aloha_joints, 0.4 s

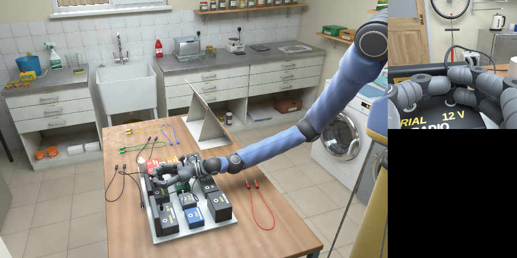R joints -17 25 16 97 16 -13 121, 677 -757 89, 85 -52 -13, -53 -85 -6, 0, tips 0 -14 159, 15 3 160, -15 12 161. Torso joints 943. Base. Camera 1113 112 871, -53 -69 -50, -78 62 -3
[-0.291, 0.431, 0.279, 1.700, 0.282, -0.229, 2.114, 0.00, 0.000, -0.014, 0.159, 0.015, 0.003, 0.160, -0.015, 0.012, 0.161, 0.943, 0.000, 0.000, 0.000]

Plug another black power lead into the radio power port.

[-0.290, 0.429, 0.278, 1.693, 0.282, -0.224, 2.114, 0.00, 0.000, 0.001, 0.150, 0.015, -0.006, 0.154, -0.015, 0.000, 0.154, 0.943, 0.000, 0.000, 0.000]
